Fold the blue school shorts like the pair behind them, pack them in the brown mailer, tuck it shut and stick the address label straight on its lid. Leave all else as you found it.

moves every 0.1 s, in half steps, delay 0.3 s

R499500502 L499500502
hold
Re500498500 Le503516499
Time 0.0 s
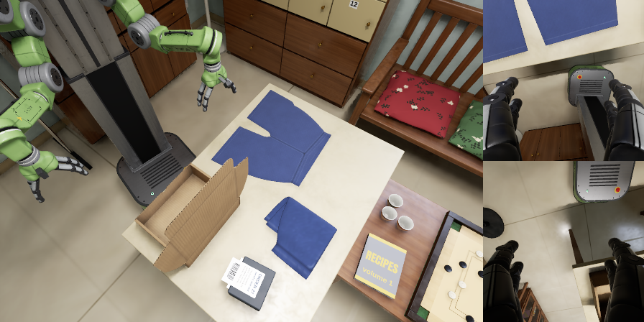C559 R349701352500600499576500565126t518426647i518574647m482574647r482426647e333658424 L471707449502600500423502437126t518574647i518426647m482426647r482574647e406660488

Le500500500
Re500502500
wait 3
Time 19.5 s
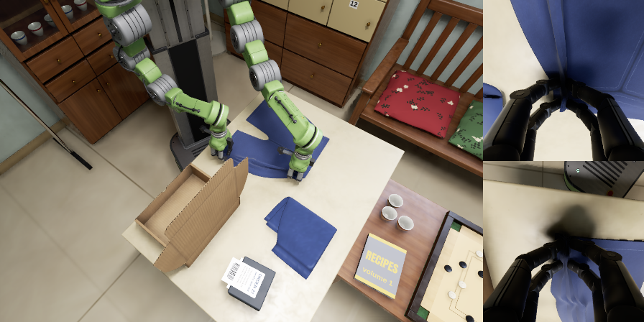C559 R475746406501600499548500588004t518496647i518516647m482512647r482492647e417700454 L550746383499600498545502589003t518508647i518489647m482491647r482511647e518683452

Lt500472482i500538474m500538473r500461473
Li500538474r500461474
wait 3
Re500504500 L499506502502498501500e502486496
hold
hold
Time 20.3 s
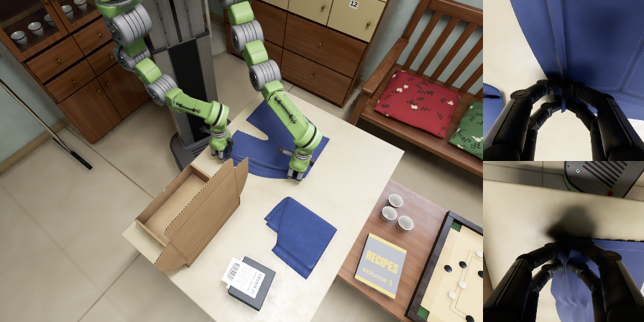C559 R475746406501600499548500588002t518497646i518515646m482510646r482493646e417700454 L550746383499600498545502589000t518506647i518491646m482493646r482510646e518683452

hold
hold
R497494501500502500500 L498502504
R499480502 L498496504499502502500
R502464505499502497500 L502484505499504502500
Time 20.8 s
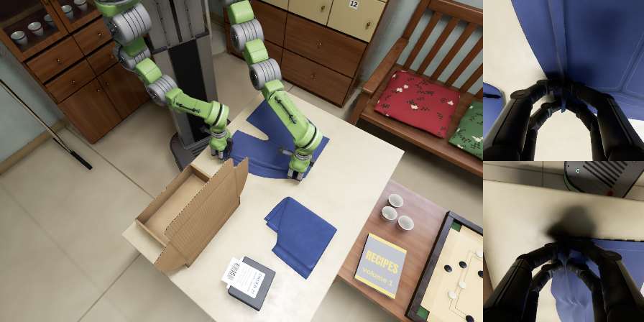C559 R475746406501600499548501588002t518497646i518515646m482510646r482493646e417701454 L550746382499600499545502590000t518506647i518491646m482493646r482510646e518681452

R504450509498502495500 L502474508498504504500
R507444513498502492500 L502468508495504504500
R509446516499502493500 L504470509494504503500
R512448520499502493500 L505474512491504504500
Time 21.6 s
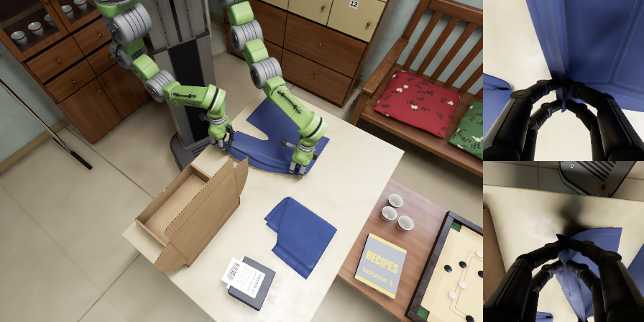C559 R478730409508600497550498587002t518497646i518514646m482510646r482493646e417696455 L551739385495600493548509587000t518506647i518491646m482493646r482510646e519682456

R521464534501502494500 L512480520487504507500
R523464537503502495500 L512482520486504509500
R525466538503502495500 L512484520486504509500
R527470539503502495500 L514484521486504509500
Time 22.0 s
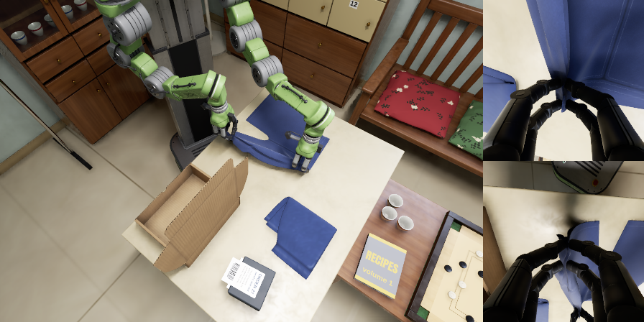C559 R482721415513599497552496585002t518497646i518514646m482510646r482493646e417692456 L554734387490598485550518585000t518506646i518490646m482493646r482509646e520685461

R526474541503502495500 L513486523486504509500
R526476541503502495500 L514488525486502509500
R527478544504502493500 L515488526485502510500
R527480544503502495500 L514490525485504510500
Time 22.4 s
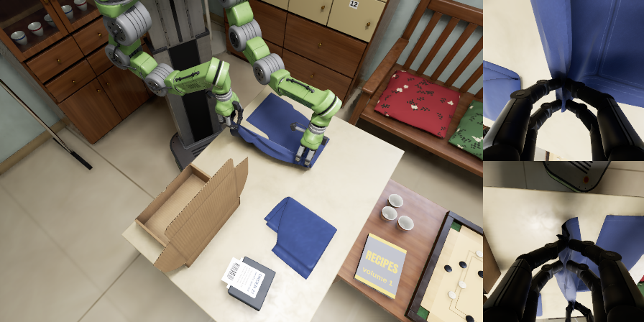C559 R488714423516599498553493585001t518497646i518514646m482510646r482493646e419690456 L556731391484596475551529581000t518506646i518490646m482493646r482509646e522687466

R526486545503502495500 L515492524486504509500
R528490546503502495500 L515494524486504509500
R530492545505502496500 L515496524486504509500
R530494545505502496500 L515496524486502509500
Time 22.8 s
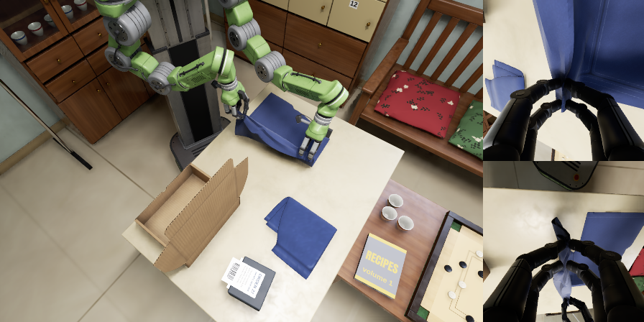C559 R494710432519598500554490584001t518497646i518514646m482510646r482493646e421689457 L559729396477591466550541576000t518506646i518490646m482493646r482509646e524689472

R529496547505502496500 L514498525486502509500
R529500547504502497500 L514500525486504509500
R529502547504502497500 L515500528488504510500
R528504545505502498500 L515504528488504510500
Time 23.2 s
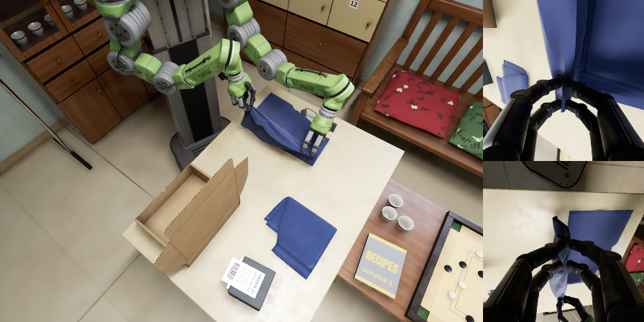C559 R501709442522598502555486582001t518497646i518514646m482510646r482493646e425689458 L563728400470586458549551571000t518506646i518490646m482493646r482509646e526691478

R527506544505502498500 L515504526489502508500
R527510544505502498500 L515504524489502508500
R527514544 L513506523490504506500
R525518543503502499500 L513508523490504506500
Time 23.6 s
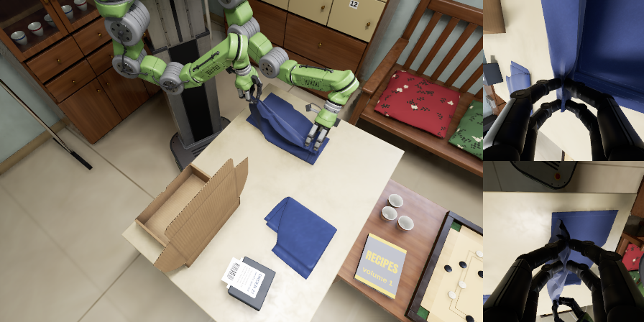C559 R507710451523597504556483581001t518497646i518514646m482510646r482493646e430691460 L566729406464580451547561564000t518506646i518490646m482492647r482509646e528693482

R524520540504502500500 L513508523492504507500
R524522540 L514508521493504505500
R526526541504500500500 L512512520495504504500
R524530540504502502500 L510514519496502503500
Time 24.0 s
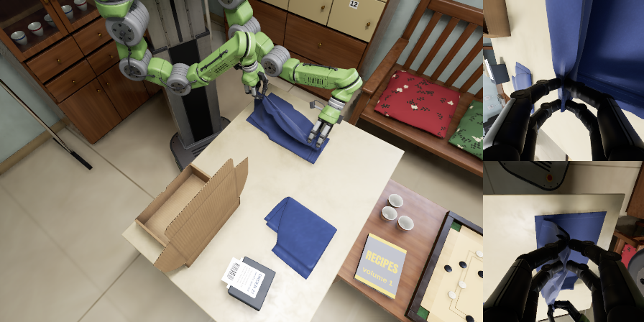C559 R513713460523597506557482580001t518497646i518515646m482510646r482493646e435694462 L569730410459574447545567559000t518506646i518490646m482492647r482509646e530694486

R522532535504502502500 L511514517496502503500
R520534531504502502500 L509516518497504501500
R517536527505500503500 L508516515
R514530521 L506512510500502500500
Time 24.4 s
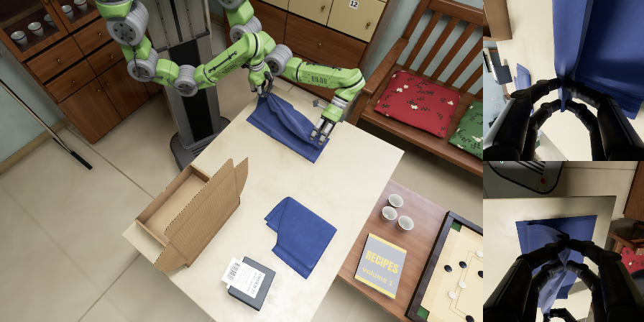C559 R519720469521597508558481579001t518497646i518515646m482510646r482493646e440698464 L572733414456571445544571555000t518506646i518490646m482492647r482509646e533694487

R509520514502500501500 L503508506
R501508507
hold
hold
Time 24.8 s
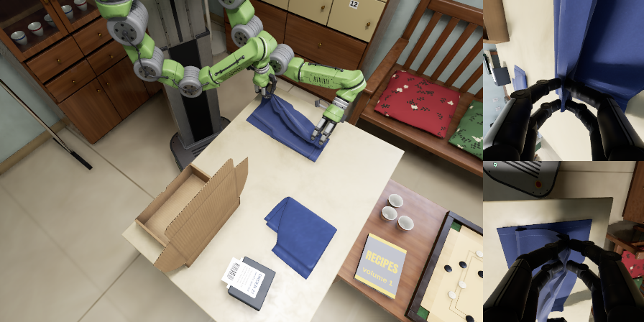C559 R523727474519598511559480578001t518497646i518515646m482510646r482493646e444701465 L574737417454570446545571554000t518506646i518490646m482492647r482509646e535694488

hold
hold
hold
hold
R499502502503500499500 L499500502498502499500
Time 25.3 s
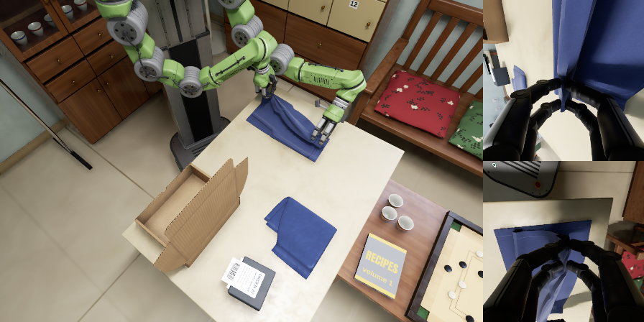C559 R523727474519598511559480578001t518497646i518515646m482510646r482493646e444702466 L574737417454570446545571554000t518506646i518490646m482492647r482509646e535694488

R497498501500500500500 L497498501500500500500
hold
hold
hold
hold
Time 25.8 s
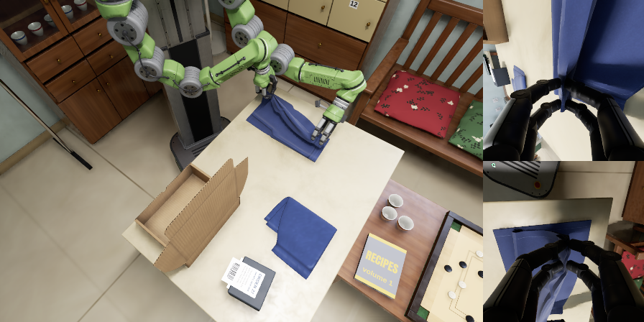C559 R524727474519598511559480578001t518497646i518515646m482510646r482493646e444702465 L574737417454570446545571554000t518506646i518490646m482492647r482509646e535694488

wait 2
R497500501504500497500
R497500501508500493500 L499498502497500501500
R496504500512502490500 L498500504
R496508500515502488500 L498500504495502502500
R496510500518502487500 L500500504495502502500
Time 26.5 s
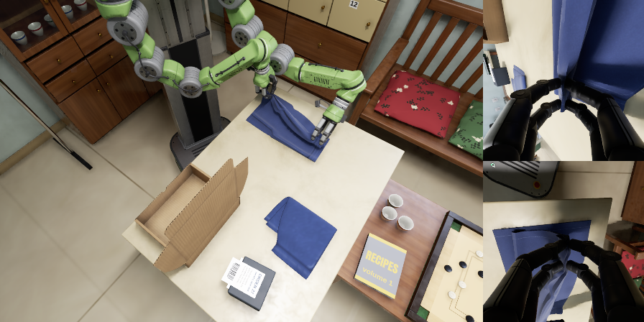C559 R524728474520597512559478578001t518497646i518515646m482510646r482493646e444702465 L574737417454570446545571554000t518506646i518490646m482492647r482509646e535694488

R496512500517500489500 L500502504495502502500
R496514503513500493500 L500502504
R500516504509500496500 L500502504
R502520508505500498500 L502502505500502500500
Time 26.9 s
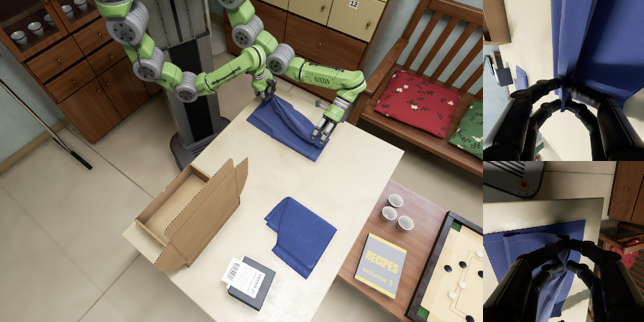C559 R523729475528593523557465574001t517498646i518515646m482511647r482493646e439706463 L574738418452568444544574551000t518506646i518490646m482492647r482509646e536694489

R504524509504500500500 L502504505
R505526512504498500500 L500506504500502500500
R507528513506498501500 L500508504500502500500
R508530515506500501500 L500508504
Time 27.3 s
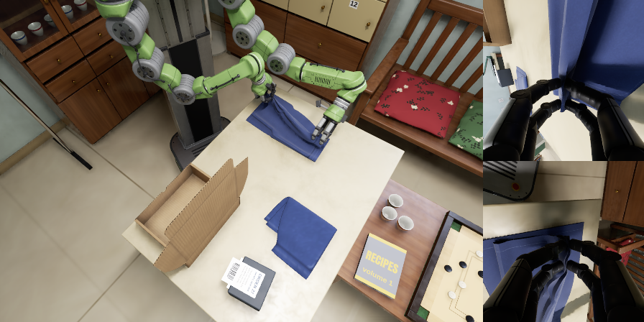C559 R524733476529591528556460572001t517498646i518515646m482511647r482493646e436709462 L575738418451567444545574550000t518506646i518490646m482492647r482509646e536694489

R508530515504500500500 L500508504498502499500
R504524514504500500500 L500508504
R503516511 L499504502500502500500
R500508504 L497502501
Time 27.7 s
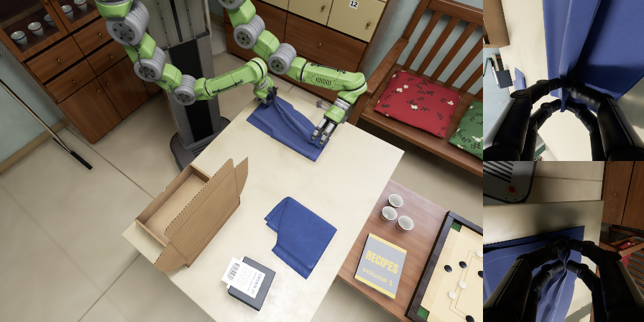C559 R526740479528590532556457571001t517498646i518515646m482511647r482493646e437710462 L575741419450567445545574549000t518506646i518490646m482492647r482509646e537694489

hold
hold
hold
hold
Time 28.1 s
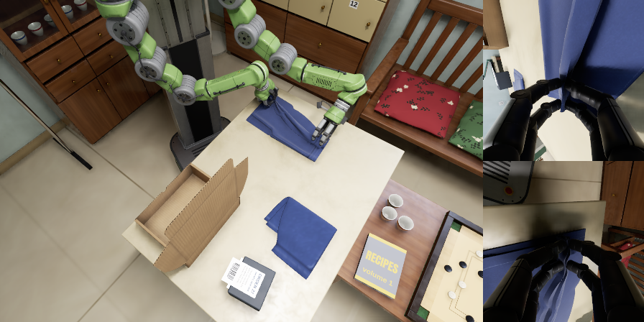C559 R527743480528590533556457570001t517498646i518515646m482511647r482493646e437710463 L576742420449567445546574549000t518506646i518490646m482492647r482509646e538694489

hold
R496490498 L496492498
R494478494498500499500 L495486497
R488464489496500498500 L492480494501498498500
R485456485495500497500 L489478492500496500500
R483454482494500499500 L487478491500496500500
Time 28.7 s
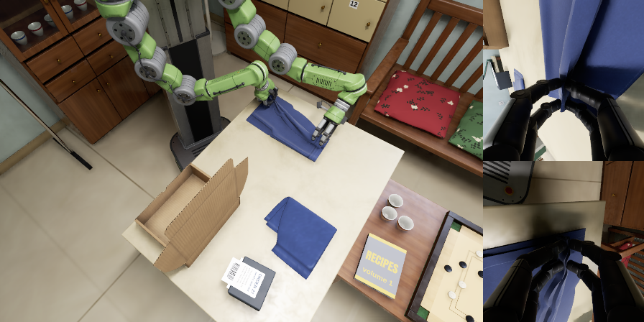C559 R527742480528590533556457570001t517498646i518515646m482511647r482493646e437710463 L576741419450567445546574549000t518506646i518490646m482492647r482509646e538694489

R483454480496500500500 L488478489
R483458480495500502500 L489480487501498498500
R482460479493500501500 L487482486501496498500
R478464477490500502500 L487482486501496498500
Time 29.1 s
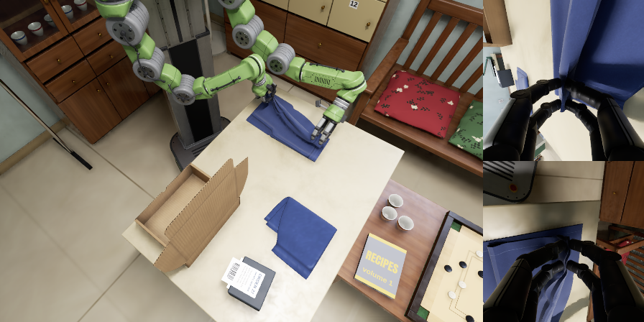C559 R524733476529591530556458572001t517498646i518515646m482511647r482493646e436709462 L574737417451567444545574550000t518506646i518490646m482492647r482509646e536694489

R476466473487500502500 L487482486501498498500
R473466470488498505500 L487482486504498497500
R475466466488498505500 L486484484504498497500
R474470464486500504500 L484488483504498497500
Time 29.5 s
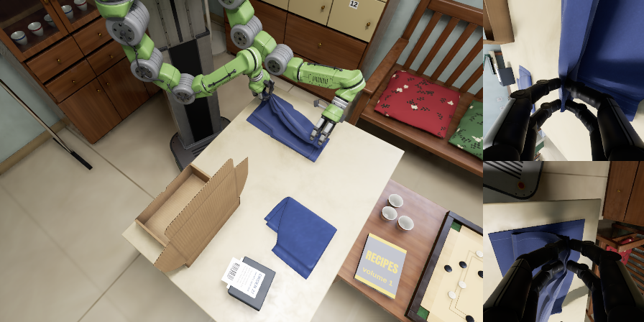C559 R520725471529592525556463574001t517498646i518515646m482511647r482493646e437707462 L572734414453569444545573552000t518506646i518490646m482492647r482509646e534694488

R474472464487500502500 L486488484505498496500
R474474464487498502500 L484488483505496496500
R475474466486498504500 L485488481505496496500
R473476465488498505500 L483492480505498496500
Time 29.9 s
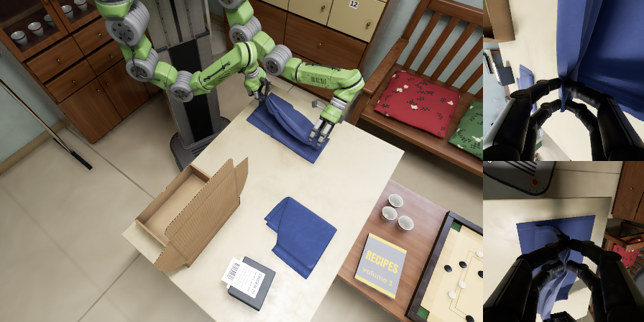C559 R515719463527595517556471577001t517498646i518515646m482511647r482493646e436703461 L569731411455571446545570555000t518506646i518490646m482492647r482509646e532693487

R473476465489498503500 L483492480506498494500
R471480464487498502500 L483494482506496494500
R470484466487498502500 L483494482505496496500
R477488474489498503500 L485496485504498497500
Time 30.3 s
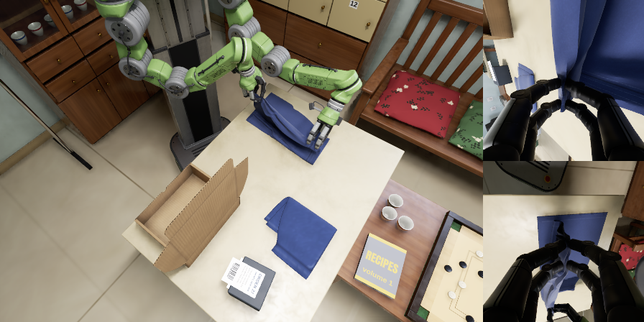C559 R510714456524597509556478580001t518497646i518515646m482510646r482493646e433697460 L567730407459575448546567558000t518506646i518490646m482492647r482509646e530693485

R486492484 L489496490504498497500
R493496492
hold
R497498501497500501500 L497498501
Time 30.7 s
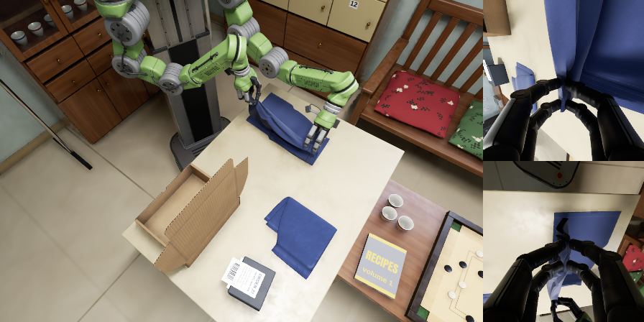C559 R505710449523597502554485583001t518497646i518515646m482510646r482493646e429692460 L564729403462578449547563562000t518506646i518490646m482492647r482509646e528693483

hold
hold
hold
hold
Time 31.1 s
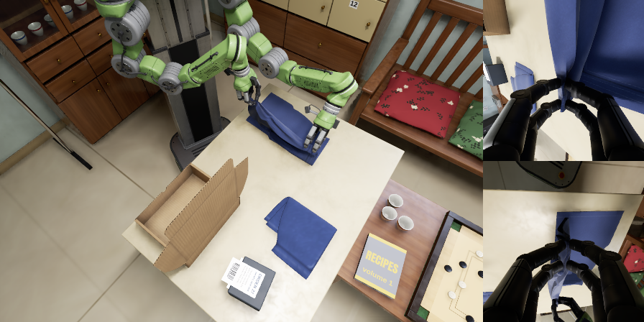C559 R505710448522598501555487583001t518497646i518515646m482510646r482493646e429691460 L564729403463578450547563562000t518506646i518490646m482492647r482509646e528693482

hold
R496496500499502497500 L498498499
R495492497498502495500 L496496498
R491488495497500494500e488498501 L495494497
R490486493497500494500e486494501 L495492497e501496498
R491484495495502493500e487496502 L496490495e503496495
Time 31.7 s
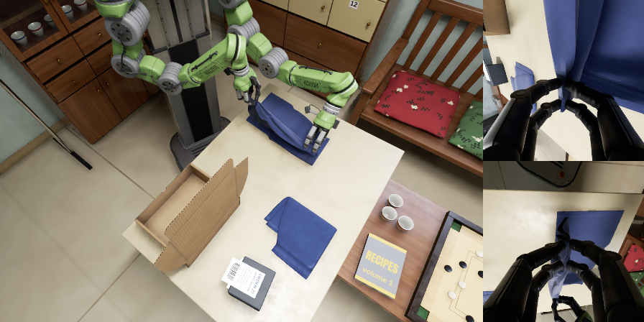C559 R505710448523597501555486582001t518497646i518515646m482510646r482493646e428692460 L564729403463578450547563562000t518506646i518490646m482492647r482509646e528693482

R493486496495502493500e490500502 L496492495e504500493
R495488497e490500502 L495492497
R495490497497500496500e493496501 L496496500e498502499
hold
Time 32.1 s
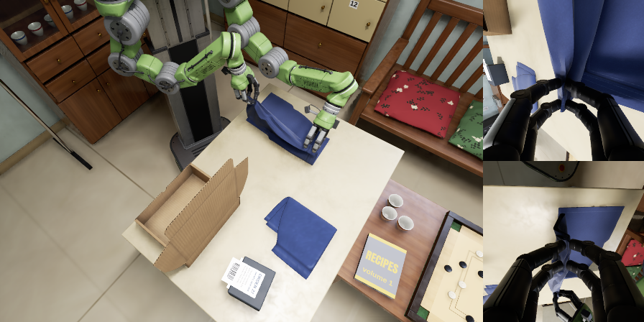C559 R504707447528596498555486582001t518497646i518515646m482510646r482493646e426691460 L563728402463578450547563562000t518506646i518490646m482492647r482509646e528692482

L497498501
hold
hold
hold
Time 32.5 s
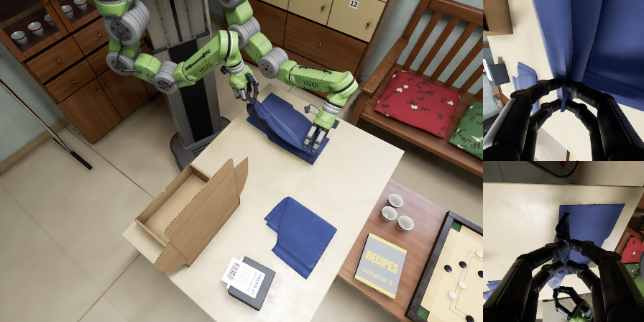C559 R503706446530595496555486583001t518497646i518515646m482510646r482493646e424691461 L563727402463578450547563562000t518506646i518490646m482492647r482509646e528692481

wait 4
R493506496501500503500 L497500501
R488516489503500506500 L499504502500502500500
R485524485506500510500 L499506502
R486528488510500512500 L498506504
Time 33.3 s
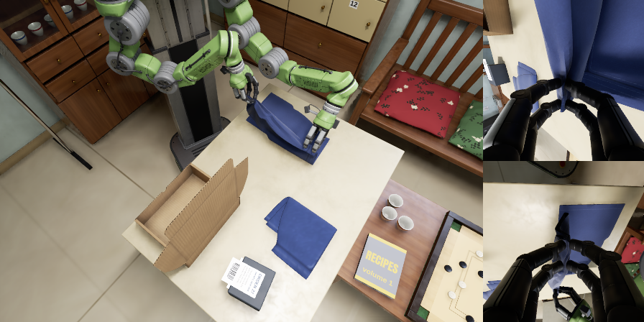C559 R503706446530595496555486583001t518497646i518515646m482510646r482493646e424691461 L563727402463578450547563562000t518506646i518490646m482492647r482509646e528692481

R493522496509498509500 L498506504499500502500
R502516508509500505500 L501506507496500503500
R511510522508500502500 L505504512495500504500
R519508533507500499500 L508502515495502504500
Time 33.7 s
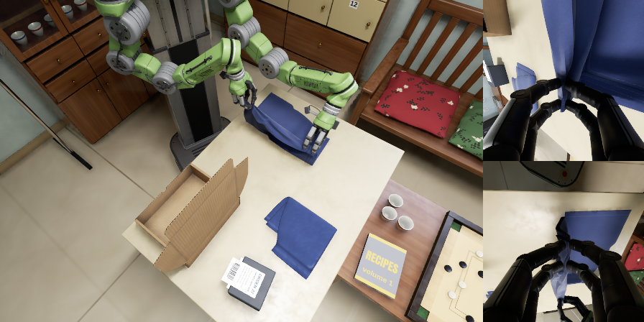C559 R501711444522597502555486582001t518497646i518514646m482510646r482493646e424690459 L563729402462578450547563562000t518506646i518490646m482492647r482509646e528693481

R524506540508500498500 L511502517496502503500
R526506541508502498500 L510502519495502502500
R525508538510502498500 L509504518494502503500
R521510534510502498500 L509504516495502504500
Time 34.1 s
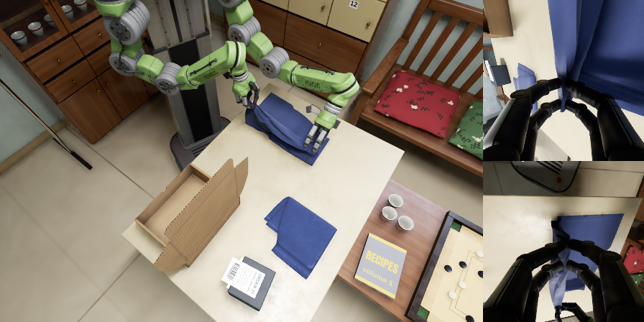C559 R504714449521597507555482581001t518497646i518515646m482510646r482493646e426691459 L565730404459575448546566560000t518506646i518490646m482492647r482509646e529693483

R519510533511500497500 L509504514496502503500
R517512532509500496500 L509506514496502503500
R518514530509502496500 L508508515496502503500
R518516530511502497500 L506506514496502503500
